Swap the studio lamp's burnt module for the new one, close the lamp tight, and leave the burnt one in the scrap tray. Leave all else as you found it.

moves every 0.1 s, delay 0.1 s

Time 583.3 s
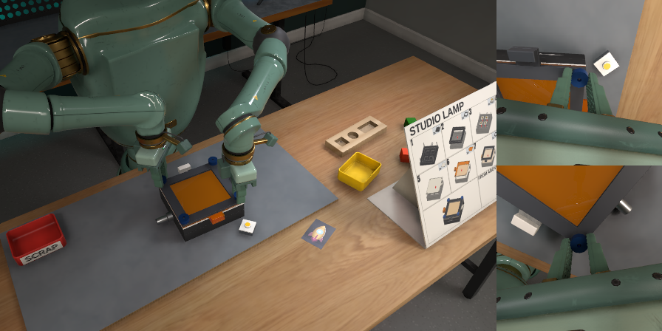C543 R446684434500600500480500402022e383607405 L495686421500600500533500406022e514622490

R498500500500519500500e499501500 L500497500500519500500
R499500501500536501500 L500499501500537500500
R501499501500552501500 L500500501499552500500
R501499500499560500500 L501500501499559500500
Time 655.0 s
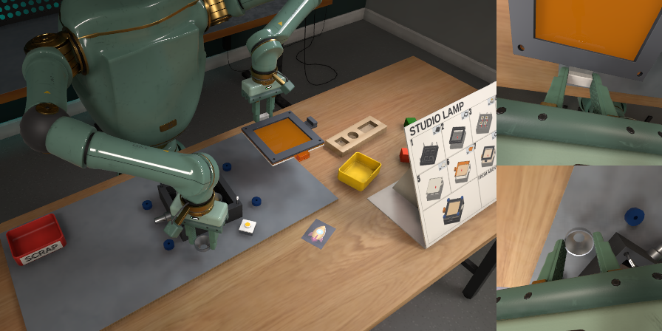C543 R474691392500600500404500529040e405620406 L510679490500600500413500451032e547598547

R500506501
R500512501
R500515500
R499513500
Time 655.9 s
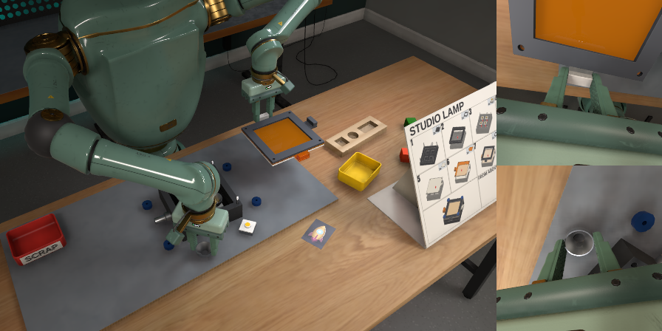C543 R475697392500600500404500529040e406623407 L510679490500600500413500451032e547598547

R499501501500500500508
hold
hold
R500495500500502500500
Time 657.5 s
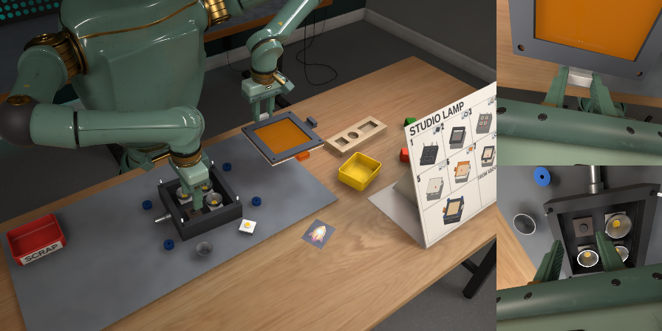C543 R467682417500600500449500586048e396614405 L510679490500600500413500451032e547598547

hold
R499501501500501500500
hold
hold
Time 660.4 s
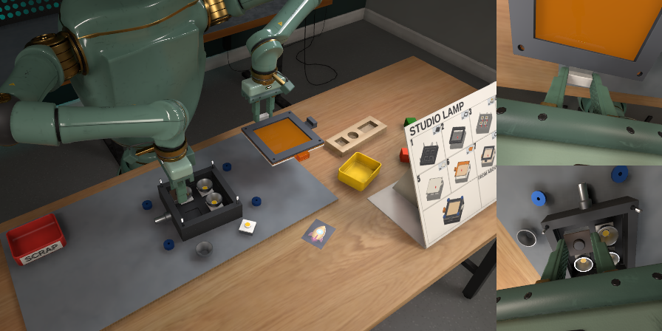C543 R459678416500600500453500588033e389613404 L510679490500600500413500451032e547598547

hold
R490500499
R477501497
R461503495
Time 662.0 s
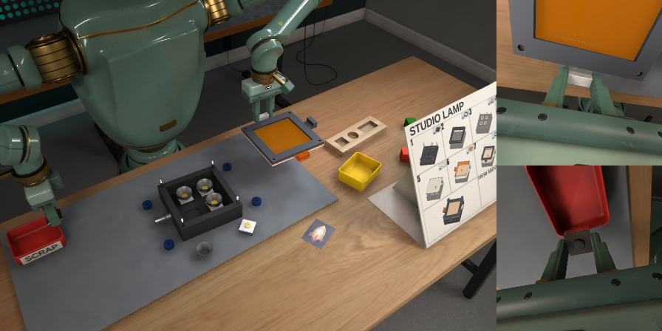C543 R385684404501600500453500588033e320628432 L510679490500600500413500451032e547598547

R469502495e486510523
R484501497
R494500499
R499499500
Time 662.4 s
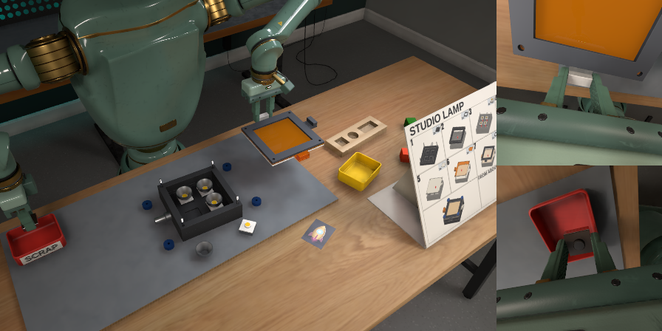C543 R374686403500600500453500588033e313633442 L510679490500600500413500451032e547598547

hold
R500499500
R502500497
R503502493
R503509493
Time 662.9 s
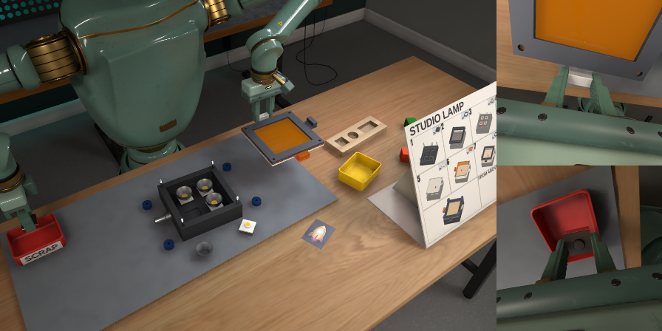C543 R375686402500600500453500588033e314633442 L510679490500600500413500451032e547598547

R502517495
R501523498500500499500
R501523500
R500518501
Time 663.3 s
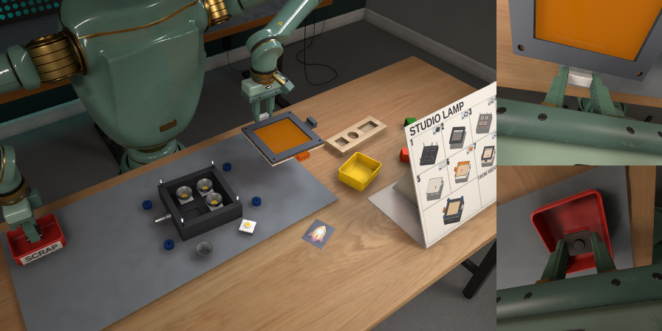C543 R375694400500600501453499588033e315632439 L510679490500600500413500451032e547598547

R499511500
R499505500
hold
hold
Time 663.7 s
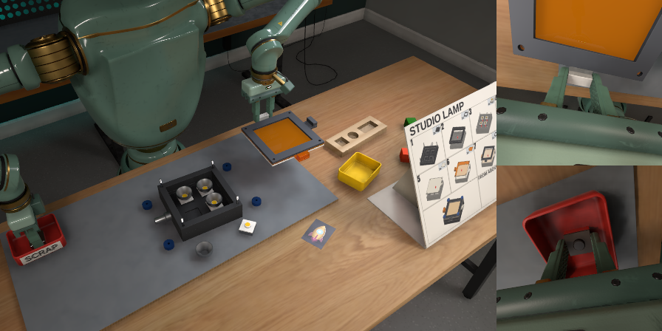C543 R375698400500600500453500588033e315632439 L510679490500600500413500451032e547598547

R500499501500500500514
R500499501500500500511
hold
hold
R500498500
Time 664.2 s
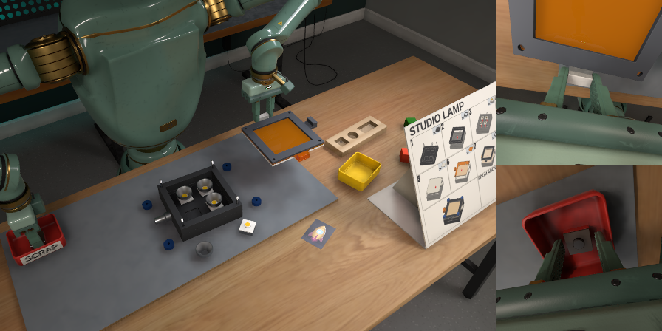C543 R375698400500600500453500588044e315632439 L510679490500600500413500451032e547598547

R500491500500502500500
R500481500499503500500e499504503
R500467500499506500500
R503457501500508500500
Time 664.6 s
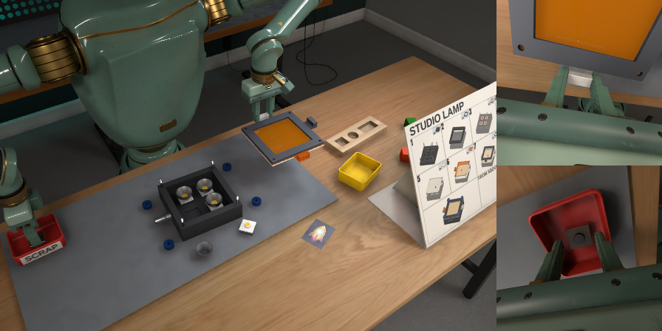C543 R375692400500600499456501590044e315633440 L510679490500600500413500451032e547598547

R515461502501509501500
R530472503501509501500
R547484504500509500500 L500499500
R558494505500509500500
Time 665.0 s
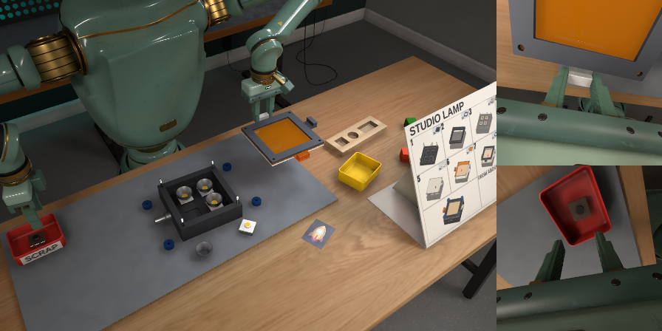C543 R384678400500600500468500595044e318629434 L510679490500600500413500451032e547598547

R564499506500509500500
R566500507500510499500
R566500507500510499500e557478464
R566500506500509499500e563482469
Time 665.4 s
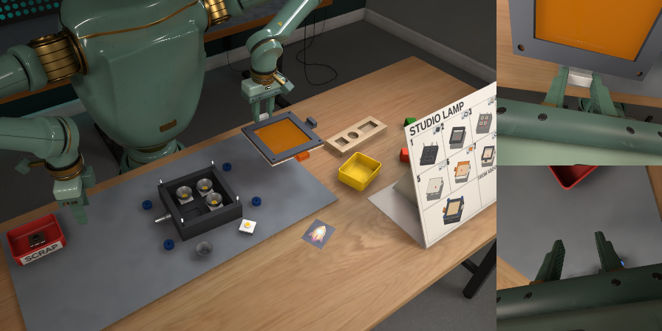C543 R411677403499600500481500598044e337619416 L510679490500600500413500451032e547598547

R567499506500509499500e564485475
R566500506500509499500e564494481
R567499506500510499500e565496487
R567500506500510499500
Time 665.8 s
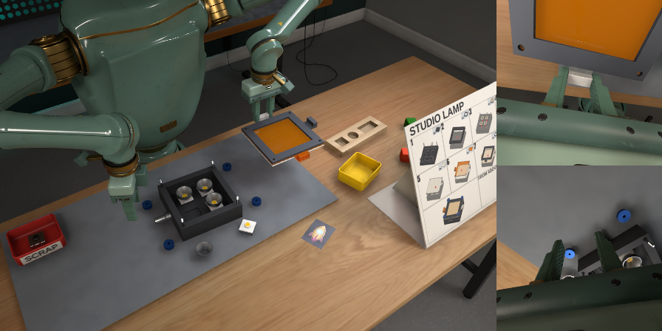C543 R439677405499600500495500600044e364613405 L510679490500600500413500451032e547598547

R567499506499509498500
R566500506499509498500
R567500505500509499500
R567501505500509499500
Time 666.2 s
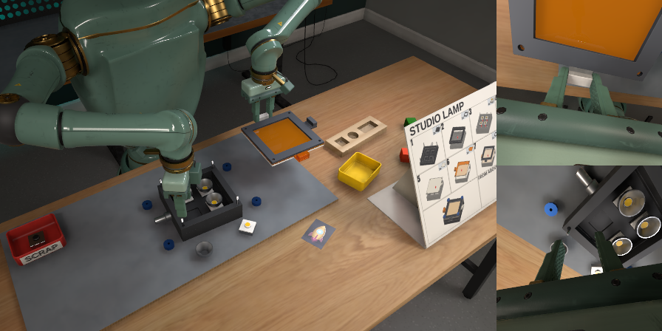C543 R467677407499600500509500600044e392613404 L510679490500600500413500451032e547598547

R567501505499509499500
R562503505499510499500
R549511504499509499500
R534520503499509498500
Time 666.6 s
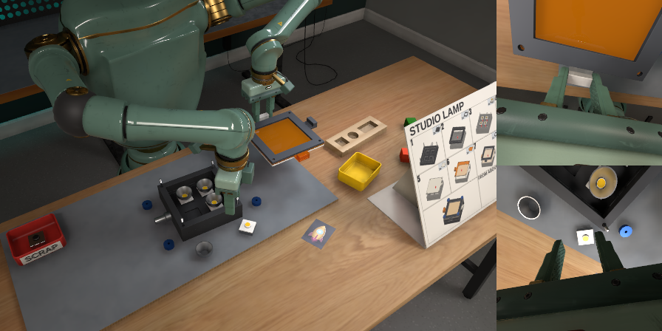C543 R494678410499600501522499597044e420615413 L510679490500600500413500451032e547598547

R517523501499507498500
R505519499499505499500
R500512499
hold
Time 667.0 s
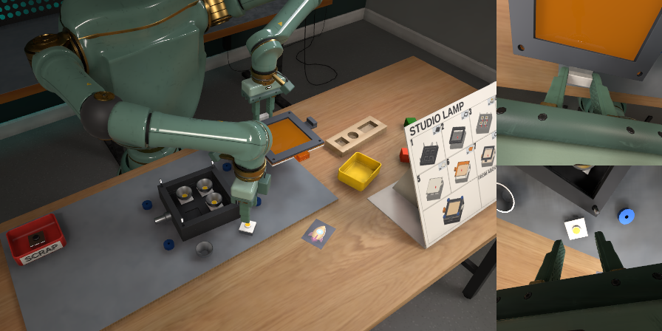C543 R500687410499600500531500595044e429622419 L510679490500600500413500451032e547598547

hold
hold
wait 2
R499499499
hold
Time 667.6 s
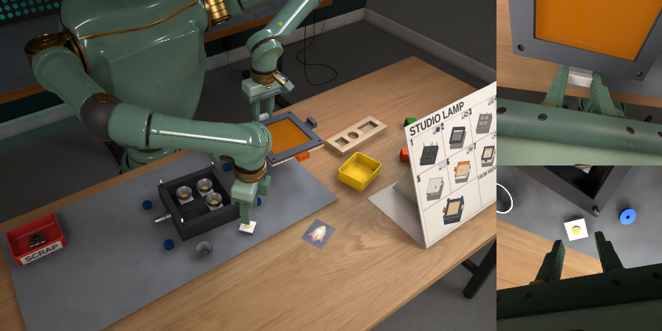C543 R500687410500600500531500595044e429622419 L510679490500600500413500451032e547598547

hold
hold
R499507500500499500506
R498515499
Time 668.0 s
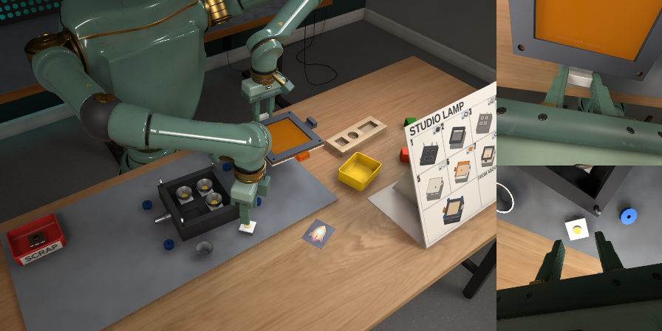C543 R500687410500600500531500595044e429622419 L510679490500600500413500451032e547598547

R498521499500499500500
R499520499
R500517500
R500511501
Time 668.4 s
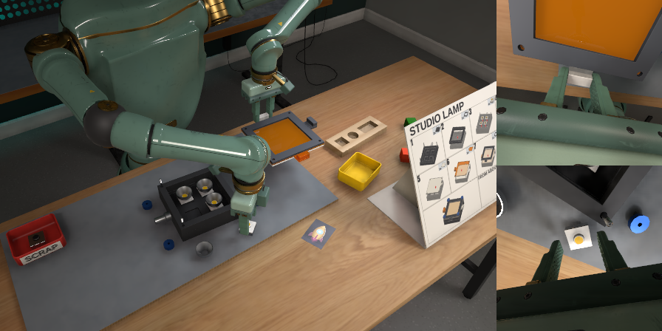C543 R500696409500600500530500595050e429627419 L510679490500600500413500451032e547598547

R499506501
hold
hold
hold
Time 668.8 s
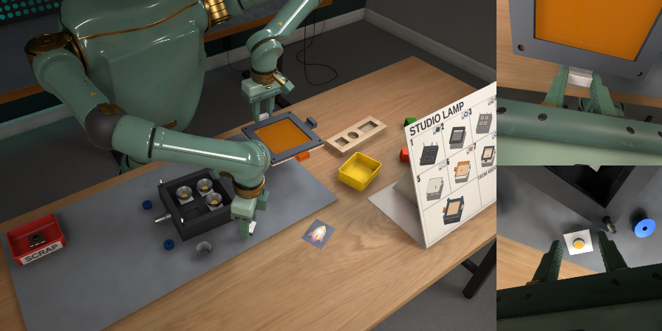C543 R499698409500600500530500595050e429629419 L510679490500600500413500451032e547598547

R500499501500500499460
R500500501500500499460
R500500500500500500460
R499500500500500500490
R499495500500498500490
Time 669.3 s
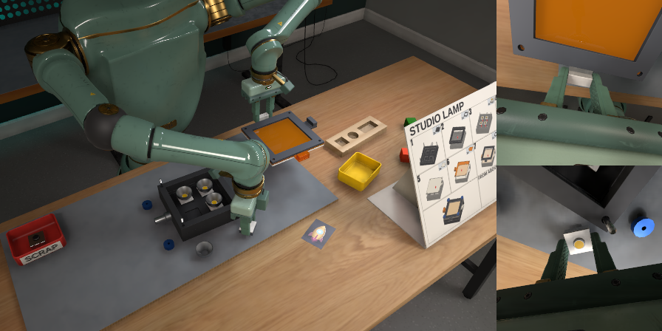C543 R500698409500600500530500595033e429629419 L510679490500600500413500451032e547598547

R499488500500496500490
R500475500500492500500
R499462501500488500500
R497455501500486500500
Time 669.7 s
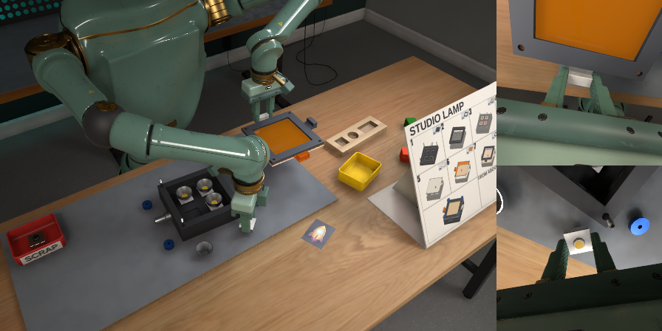C543 R500693409500600500524500597033e428626418 L510679490500600500413500451032e547598547

R492455502500485501500
R486468504500484501500
R479487506500484500500
R479503505501487500500
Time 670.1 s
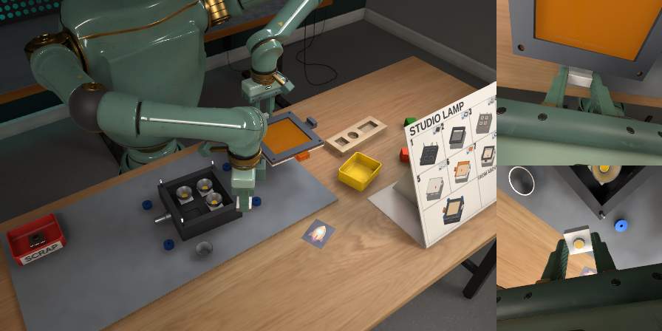C543 R497676410500600499502501600033e425615416 L510679490500600500413500451032e547598547

R487510503501490500500
R495511502501494501500
hold
R499501501
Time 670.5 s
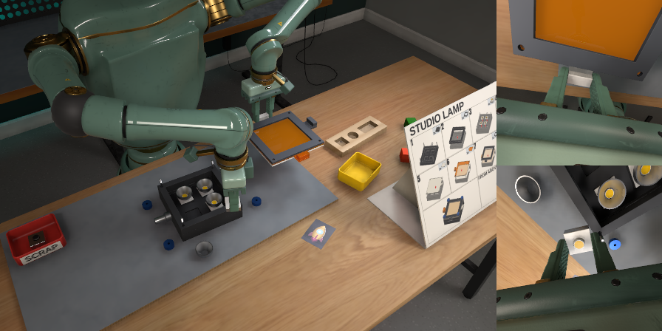C543 R491679411500600500486500599033e419615413 L510679490500600500413500451032e547598547

hold
hold
R497493501499498500500
R493487502499495500500
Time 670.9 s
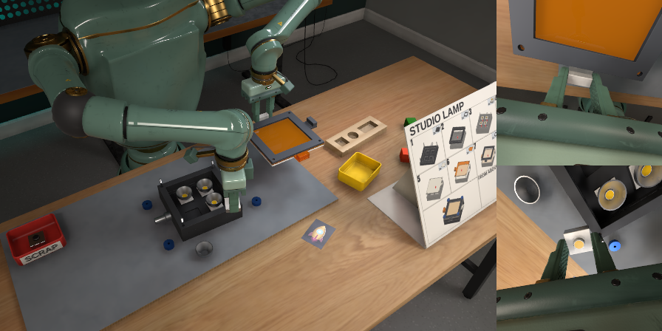C543 R491680411500600500486500599033e419615413 L510679490500600500413500451032e547598547

R479484505500492500500
R464486509500490500500
R453493512501488500500
R450502513501487501500
